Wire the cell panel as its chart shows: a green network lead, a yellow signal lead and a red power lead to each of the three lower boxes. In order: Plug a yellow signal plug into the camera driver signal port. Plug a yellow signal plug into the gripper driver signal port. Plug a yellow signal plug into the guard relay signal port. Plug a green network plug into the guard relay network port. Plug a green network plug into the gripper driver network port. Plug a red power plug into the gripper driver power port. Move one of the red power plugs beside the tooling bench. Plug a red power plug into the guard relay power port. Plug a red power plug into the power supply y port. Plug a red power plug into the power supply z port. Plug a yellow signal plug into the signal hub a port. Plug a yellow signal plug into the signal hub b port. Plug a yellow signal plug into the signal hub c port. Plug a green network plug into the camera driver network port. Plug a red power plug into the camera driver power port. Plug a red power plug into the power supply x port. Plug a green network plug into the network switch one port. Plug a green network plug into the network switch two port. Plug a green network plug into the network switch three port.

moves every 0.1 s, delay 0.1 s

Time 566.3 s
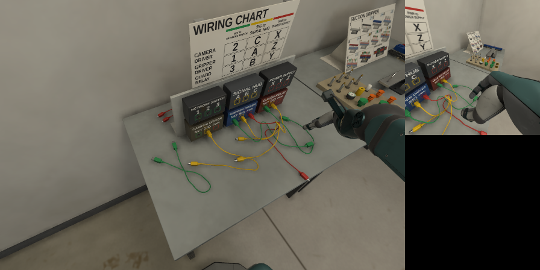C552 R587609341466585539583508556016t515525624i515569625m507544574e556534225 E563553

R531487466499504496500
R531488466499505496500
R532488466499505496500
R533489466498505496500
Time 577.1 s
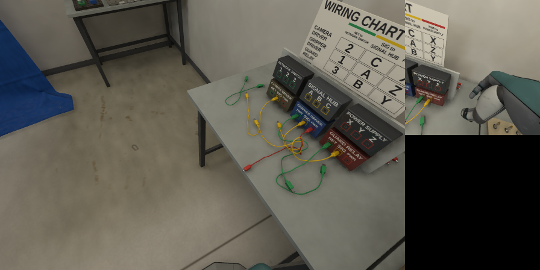C552 R635597296492592539596496529016t515525624i515569625m507544574e550531205 E563553

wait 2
E499499
E485496
E456489
E421480
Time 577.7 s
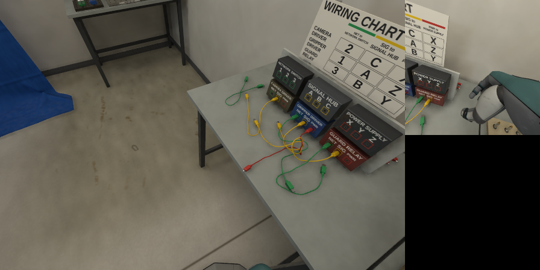C552 R634597297492592539595496530016t515525624i515569625m507544574e550531206 E562553

E390473
E374469
E374469
E392473
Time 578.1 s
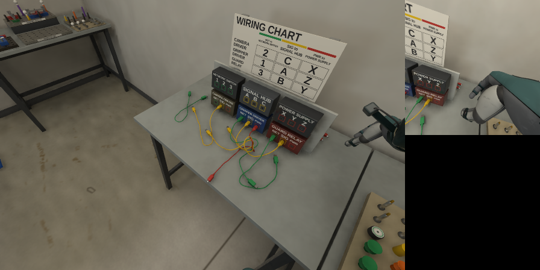C546 R600599341478592533577496563016t515525624i515569625m507544574e556533224 E540547

E425481
hold
hold
hold
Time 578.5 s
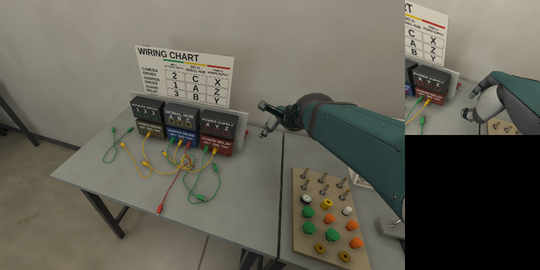C541 R551601367467592522548496587016t515525624i515569625m507544574e554535243 E518542

hold
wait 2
R501500500
R505503503500501500500
R510507507500502500500
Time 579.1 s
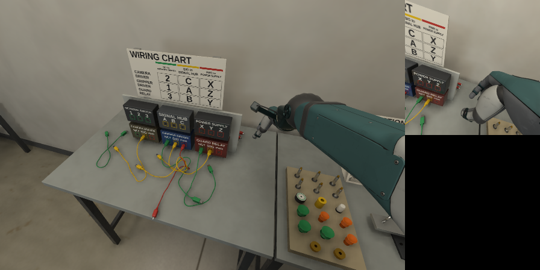C540 R549601368467592522547496588016t515525624i515569625m507544574e554535244 E517541

R516512514500503500500
R521515519500504500500
R525517524500505500500
R528518528500506500500
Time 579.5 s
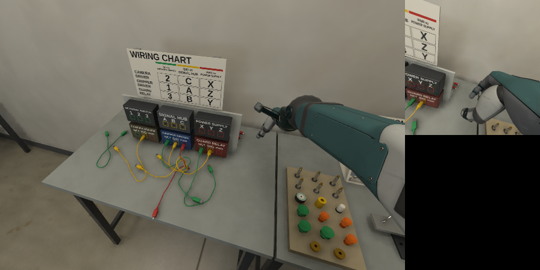C540 R554606374468592523550496586016t515525624i515569625m507544574e554536250 E517541

R528521530501505500500
R526523530501505500500
R524523530501504500500
R522523531501503500500
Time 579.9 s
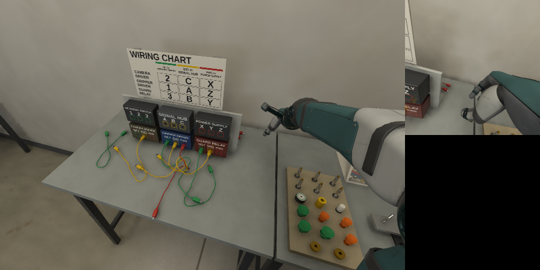C540 R565614386469592525556496582016t515525624i515569625m507544574e556538265 E517541

R521525532500503500500
R520526534501503500500
R519525535501502500500
R516524534501502500500
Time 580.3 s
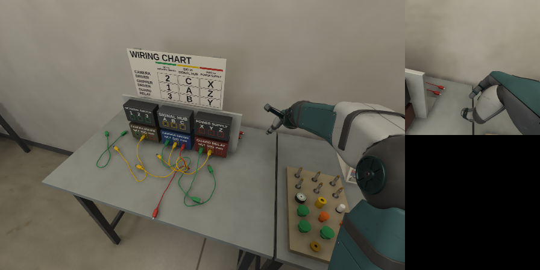C540 R573624399470592526560497580016t515525624i515569625m507544574e560544281 E517541

R513523536
R510524538501502501500
R507525540502502502500
R502526540503503503500
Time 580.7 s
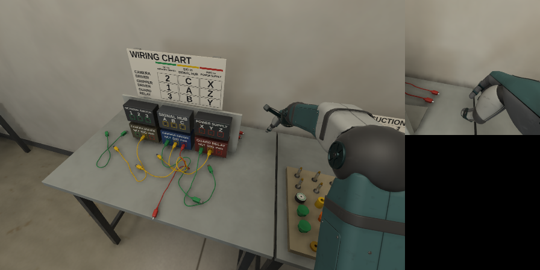C540 R578634415470591527562497579016t515525624i515569625m507544574e564554296 E517541

R497524539503503504500
R492522537503503505500
R489522536503503505500
R486524536503502505500
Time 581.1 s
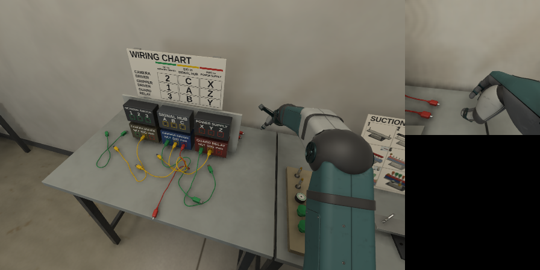C540 R577645431466589531565498576016t515525624i515569625m507544574e565567310 E517541

R483526533503501504500
R479527529502500503500
R475528525502498502500
R474529522501497500500
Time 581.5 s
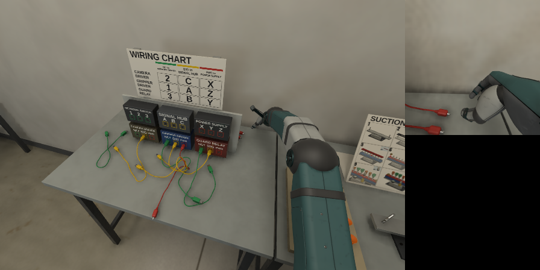C540 R570655445462586533566500575016t515525624i515569625m507544574e563584320 E517541

R474527518501496500500
R476523514501497500500
R481517509501497500500
R487512505
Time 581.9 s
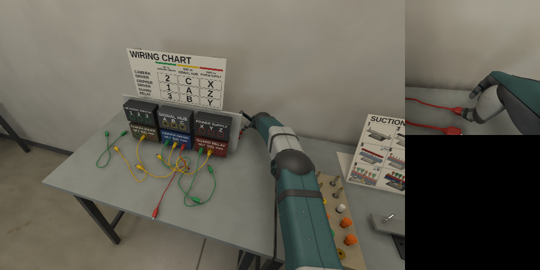C540 R560666452460586532563500578016t515525624i515569625m507544574e560599326 E517541

R494506502
hold
hold
hold
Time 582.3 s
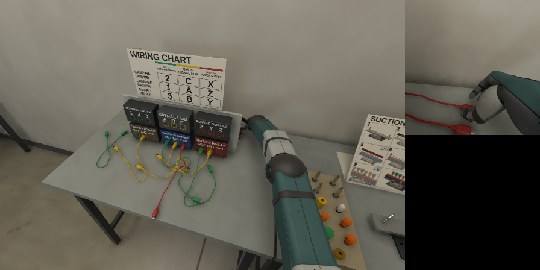C540 R557670454459585532561500579016t515525624i515569625m507544574e558603327 E517541

hold
R499500500
R498500500
hold
R499499500500500500500
hold
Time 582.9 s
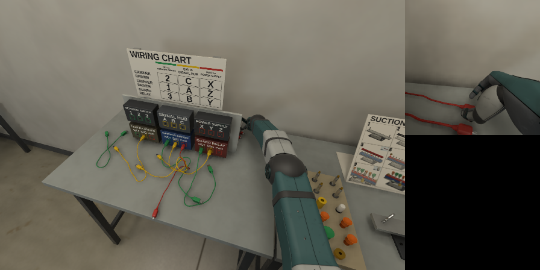C540 R556670454459585532561500579016t515525624i515569625m507544574e558603327 E517541

hold
R500501500
R501502499
R501504499
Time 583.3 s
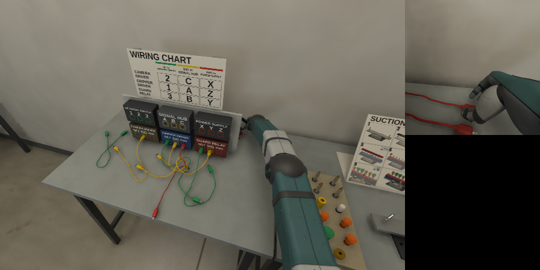C540 R556670454459585532561500579016t515525624i515569625m507544574e558603328 E517541

R501504499
R501505499
R502505499
R501505499
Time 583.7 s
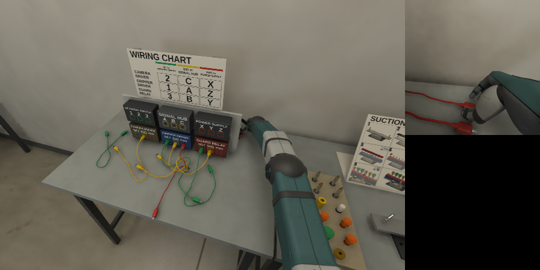C540 R556672453459585532561500579016t515525624i515569625m507544574e558603328 E517541

R501504500
R500503501
R501502501
R500502500
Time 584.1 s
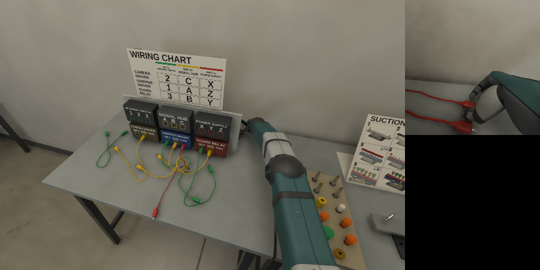C540 R557673454459585532561500579016t515525624i515569625m507544574e558604328 E517541

R500502500
R500502500
R500502499
hold
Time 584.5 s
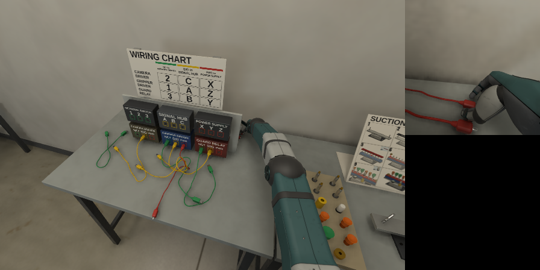C540 R557674454459585532561500579016t515525624i515569625m507544574e558605328 E517541

R500501499
R501502499
R501502500
R500502500
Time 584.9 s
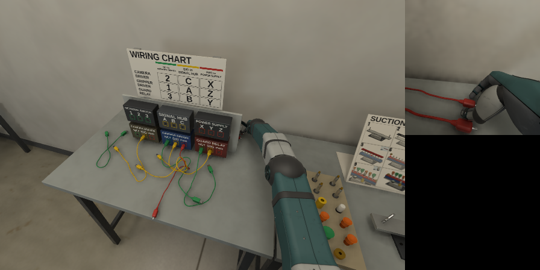C540 R557675453459585532561500579016t516525624i515569625m507544574e558604328 E517541

R500500500t499500500
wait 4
Rt499499500
Rt499501500i500499500
R500500500t499505500i500495500
hold
Rt500505500i500495500
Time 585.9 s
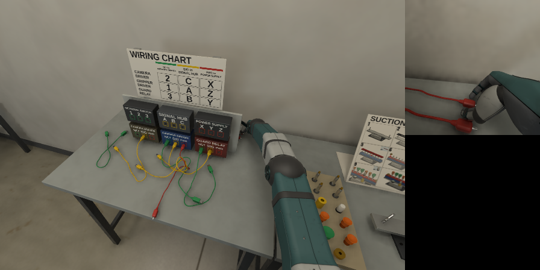C540 R557674453459585532561500579014t515526624i515567625m507544574e558604328 E517541

Rt500505500i500495500
Ri500495500
Rt500505500i501495500
Rt500504499i501495499
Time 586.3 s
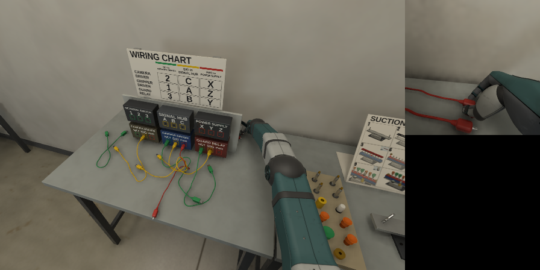C540 R557674453459585532561500579006t516532625i515561626m507544574e558604328 E517541

Rt501513495i502487495m500500497
Rt501520492i503480492
Rt501513496i502488496m500500497
R500500500t500510497i501491497m500500497
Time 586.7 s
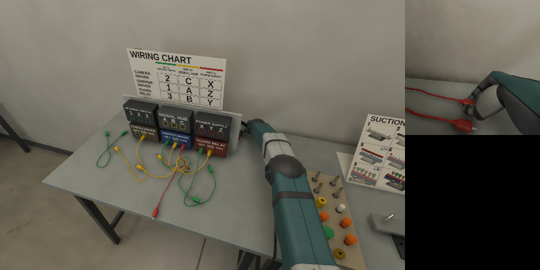C540 R557675453459585532561500579003t516533624i516559625m507544572e558604328 E517541

Rm500500497
Rm500500497
Rm500500497
hold
Rm500500497
hold
Rm500500497
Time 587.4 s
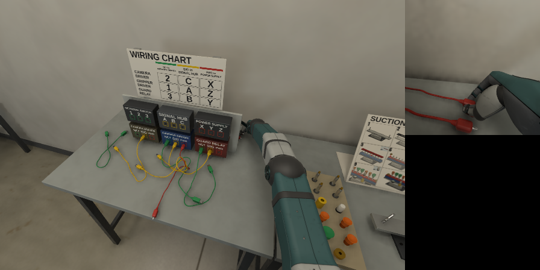C540 R557675453459585532561500579004t516533624i516559625m507544566e558604328 E517541

hold
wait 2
R504495498
R508489496500501500500
R514481494
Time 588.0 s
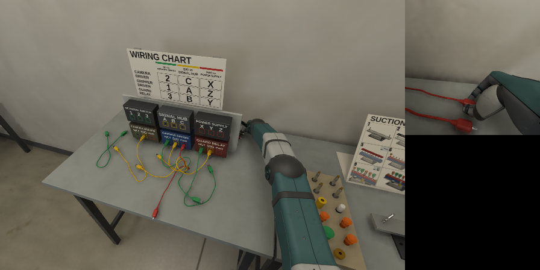C540 R557674453459586532561500579004t516533624i516560625m507544564e559604328 E517541

R519477491500502499500
R525474488502502498500
R529473487503502497500
R530470487503501496500
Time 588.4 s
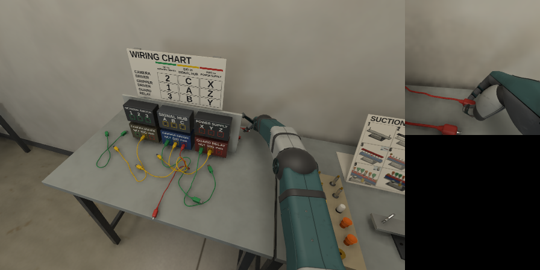C540 R565665450461586534563498577004t516533624i516560625m507544564e561593325 E517541

R529468487502501496500
R527466486502501496500
R526465484503501496500
R525464482503501496500
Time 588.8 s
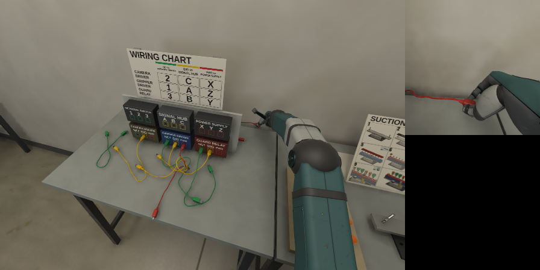C540 R577652444467586539564491576004t516533624i516560625m507544564e565580319 E517541

R523463482503501496500
R522464481502501496500
R521465480502501496500
R518465479503501496500
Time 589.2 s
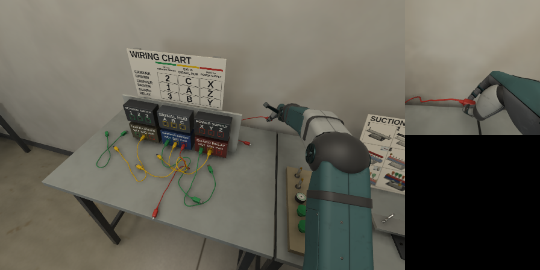C540 R587637437472586543565484574004t515533624i516560625m507544564e568568310 E517541

R515463479502501496500
R511461479502500496500
R508459480501500496500t501509497m500501499
R504459480501499496500
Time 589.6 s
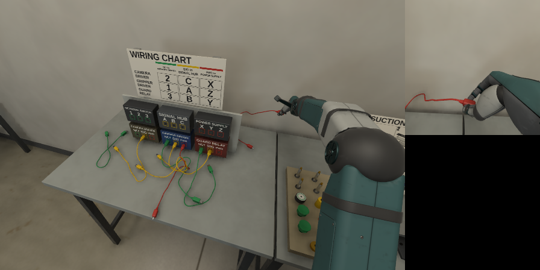C540 R593622428478586547564477573004t515533624i516560625m507544564e568558300 E517541

R501460481500499496500
R499459483500499497500
R499458484500499497500
R499457484500499497500
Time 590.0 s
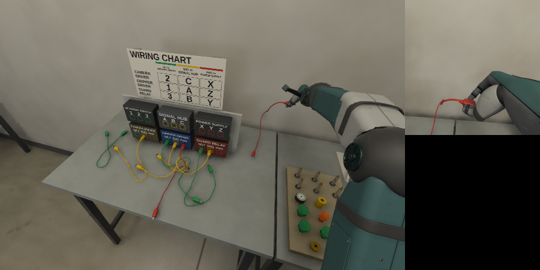C540 R595605421482586548562473573004t516533624i516559625m507545563e566549290 E517541

R497457484500499498500
R496457483500499498500
R495458482500499498500
R495458481500498497500
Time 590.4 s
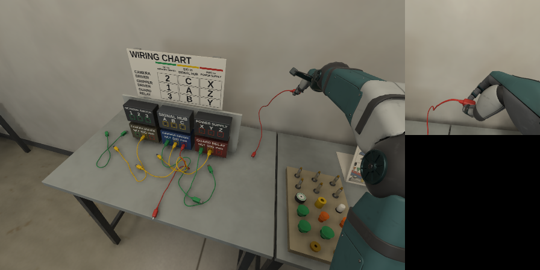C540 R594587414484586548560470574004t516533624i516559625m507545563e564544281 E517541

R494459480499498497500
R493461476499498496500
R491465471499497496500
R487474468496496495500
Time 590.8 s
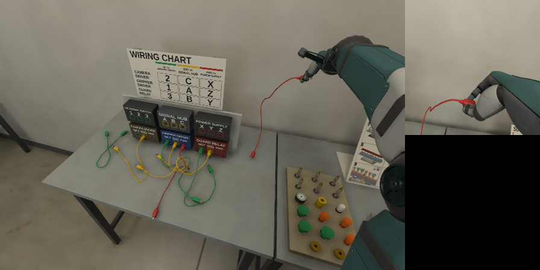C540 R592570405487587547557468576004t516533624i516559625m507545563e561540271 E517541

R483483469492494495500t502511497i502490496
R480490472489493495500t501513496i502487495
R479493476488492496500t502516495i503485494
R480496480488492497500t502518494i503484494
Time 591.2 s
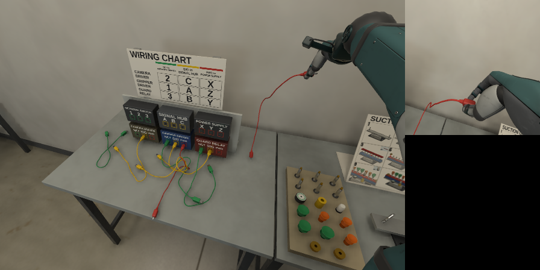C540 R585562392490592538548471583004t516533624i516559625m507545563e558537262 E517541

R482498485489493498500t502520493i503481493
R486499489492495499500t502522492i503479491
R490500492494496499500
R494499495t501515495i503485494
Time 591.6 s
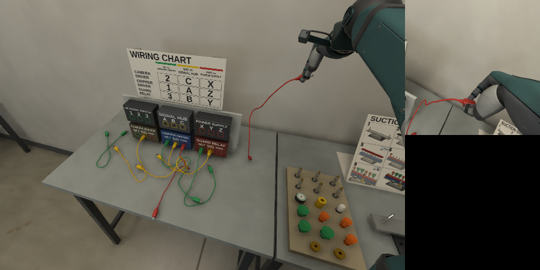C540 R579561384491597524539482590003t516534624i516559625m507545563e557537260 E517541

Rt500509497i501491497
hold
hold
hold
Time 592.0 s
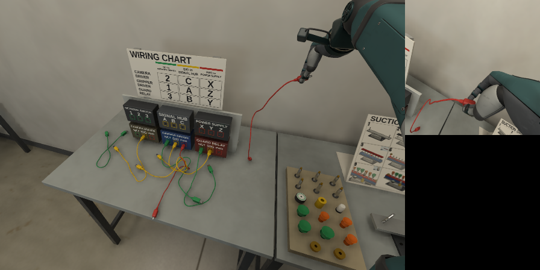C540 R577561383491597521537484591004t516533624i516559625m507545563e557537260 E517541

hold
hold
hold
hold
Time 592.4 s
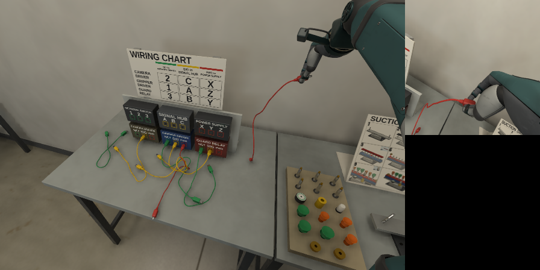C540 R577561383491597521537484591004t516533624i516559625m507545563e557537260 E517541

hold
hold
hold
hold
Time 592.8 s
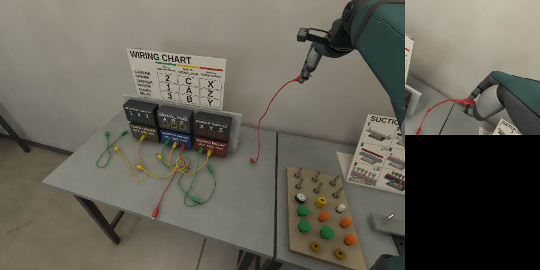C540 R577561383491597521537484591004t516533624i516559625m507545563e557537260 E517541

hold
hold
hold
hold
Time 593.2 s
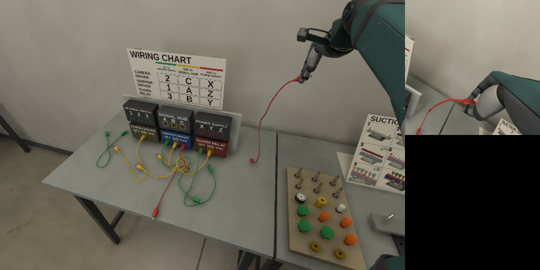C540 R577561383491597521537484591004t516533624i516559625m507545563e557537260 E517541

hold
hold
hold
hold
